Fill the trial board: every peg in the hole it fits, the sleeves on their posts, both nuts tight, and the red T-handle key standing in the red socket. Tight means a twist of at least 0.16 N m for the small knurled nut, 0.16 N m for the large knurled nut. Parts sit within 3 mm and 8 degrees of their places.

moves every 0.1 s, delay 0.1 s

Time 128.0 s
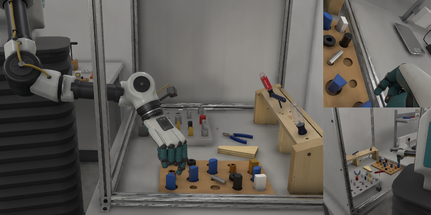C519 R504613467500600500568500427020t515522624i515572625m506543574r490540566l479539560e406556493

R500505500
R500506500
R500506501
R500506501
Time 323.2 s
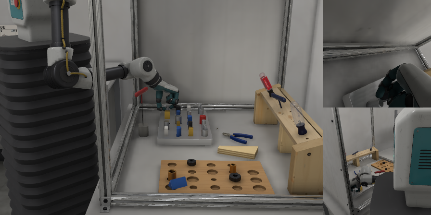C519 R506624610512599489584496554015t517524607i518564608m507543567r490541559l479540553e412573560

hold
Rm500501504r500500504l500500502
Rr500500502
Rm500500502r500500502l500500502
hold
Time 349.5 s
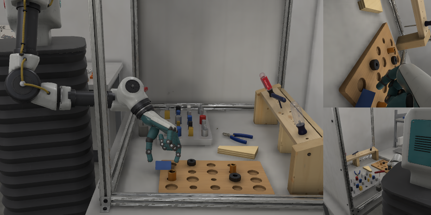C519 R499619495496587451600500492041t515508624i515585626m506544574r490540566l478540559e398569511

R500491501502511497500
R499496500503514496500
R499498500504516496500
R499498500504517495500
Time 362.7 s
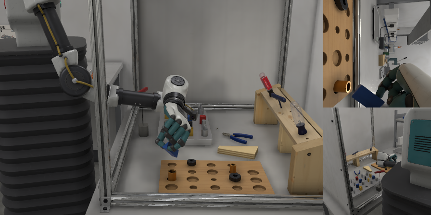C519 R500608481445563445560484422010t517526606i519559608m506545565r490542557l478541552e432571529

R502497496493492512500
R502497496493492512500
R502496496494492511500
R502497495494492511500
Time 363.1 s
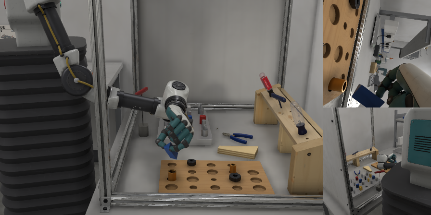C519 R501607479442547433571489431010t517526606i519559608m506545565r490542557l478541552e433570530

R501497495494492511500
R501497495494492511500
R501497495494493512500
R501497495494493512500
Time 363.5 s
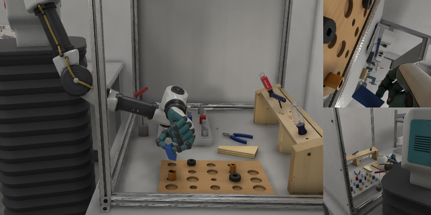C519 R502605476444532423580496440010t517526606i519559608m506545565r490542557l478541552e433570530

R502497496494492511500
R501500497495493509500
R500503498496495507500
R500507499
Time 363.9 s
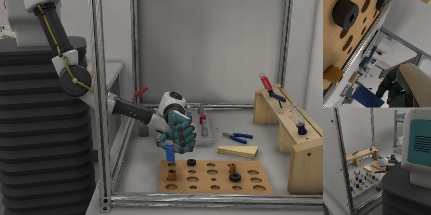C519 R503605474448517416585504448010t517526606i519559608m506545565r490542557l478541552e432571529

R500509500
hold
R499501501
hold
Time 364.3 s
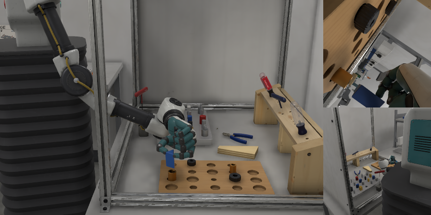C519 R503608473449515415586505449010t517526606i519559608m506545565r490542557l478541552e433570530

hold
R499500501
R499503500
R500504501
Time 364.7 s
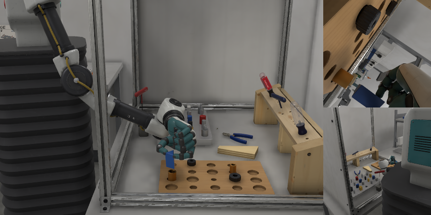C519 R503609473449515415586505449010t517526606i519559608m506545565r490542557l478541552e433570530

R500504501
R500504501
R500504500
hold
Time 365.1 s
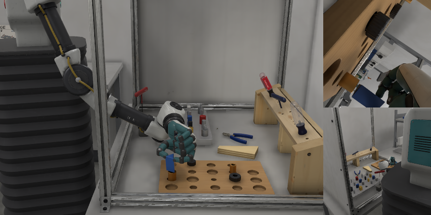C519 R503612473449515415586505449010t517526606i519559608m506545565r490542557l478541552e434570531

R499499501
hold
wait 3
Rt500501500i500497499
Rt500500501i500499500
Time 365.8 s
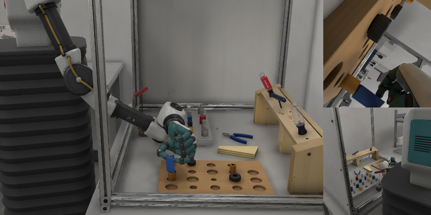C519 R503612473449515415586505449010t516526606i518559608m506545565r490542557l478541552e434570531

Rt500498500i500502500
Rt500495501i500504500
Rt499490500i499515499m500499502r500500502l500500501
Rt498491500i498515499m500499505l501498503
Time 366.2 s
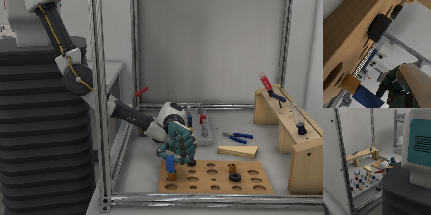C519 R503612473449515415586505449015t516523607i518562608m506545565r490542557l478541552e434570531

Rt500498499i499510499m500499507r500498506l500499503
Rt501503499i499502500m500500506l501497504
Rm500500504r500499505
Rr500500502l501499503
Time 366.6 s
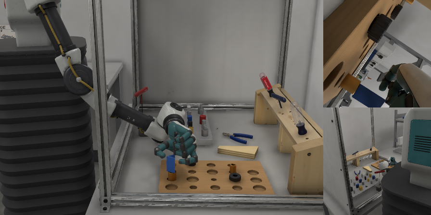C519 R503612473449515415586505449025t516519607i517574608m506544572r490540563l479539556e434570531

Rm500500502r500500502
hold
Rl500500501
R499495501
R499490501
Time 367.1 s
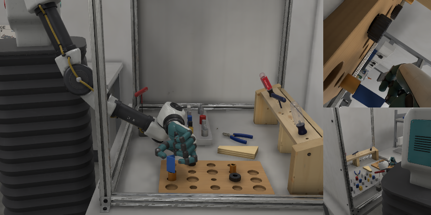C519 R503612473449515415586505449023t517521606i516573608m506544574r490540566l479539559e434570531

R499485501
R500481501
R500481501502501498500
R500486501505503495500
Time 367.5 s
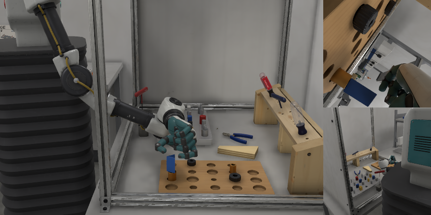C519 R503606473449516415586505449023t517521606i516573608m506544574r490540566l479538559e432571529

R500492502508504492500
R501495502509505489500
R501496502510505489500
R500495502510505489500
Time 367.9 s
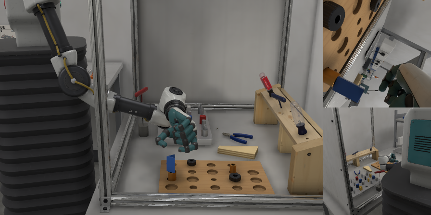C519 R503604474447532422583501444023t517521606i516573608m506544574r490540566l479538559e431570527

R500495502510505489500
R500496502510505489500
R500496502510505489500
R499496501510506489500
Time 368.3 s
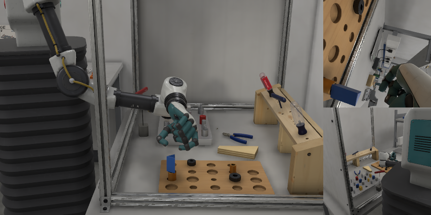C519 R504604475449552431579496438023t517521606i516573608m506544574r490540566l479538559e430570524

R500496501510506489500
R500496502510505489500
R500496502510505489500
R499496501510505489500
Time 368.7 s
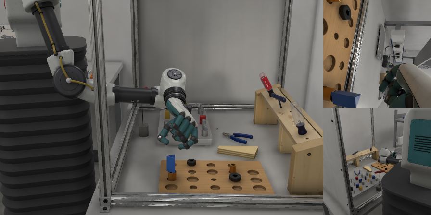C519 R504603476454569444573493432023t517521606i516573608m506544574r490540566l479538559e428569520

R499496501510505489500
R499497501510505489500
R499497501510505489500
R499497501510505489500
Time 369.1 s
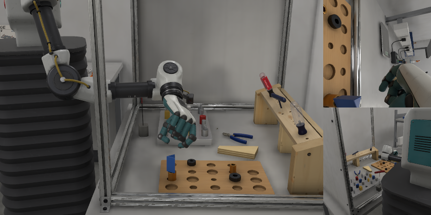C519 R504603476463583458566492425023t517521606i516573608m506544574r490540566l479538559e425568514

R499497501510505489500
R499497501510505489500
R499497501510505489500
R499497501510505489500
